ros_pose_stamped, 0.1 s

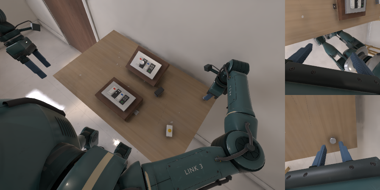R 546 -464 57, 1 0 -100, 97 -26 1, 36. L 290 230 189, -14 -48 -87, -57 -68 47, 110. Base. Camera 139 -267 647, 41 16 -90, 40 -92 2
right_pose: {position: {x: 0.5457, y: -0.4644, z: 0.0571}, orientation: {x: 0.793, y: 0.609, z: 0.002, w: 0.003}}
right_gripper: {position: 0.0358}
left_pose: {position: {x: 0.2898, y: 0.2297, z: 0.1889}, orientation: {x: 0.915, y: -0.310, z: 0.008, w: 0.257}}
left_gripper: {position: 0.1100}
base: {forward: 0.0000, left: 0.0000, turn_left: 0.000}

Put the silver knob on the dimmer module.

right_pose: {position: {x: 0.5468, y: -0.4627, z: 0.0451}, orientation: {x: 0.793, y: 0.609, z: 0.002, w: 0.003}}
left_pose: {position: {x: 0.2899, y: 0.2293, z: 0.1889}, orientation: {x: 0.915, y: -0.310, z: 0.008, w: 0.257}}
base: {forward: -0.0001, left: 0.0000, turn_left: 0.000}
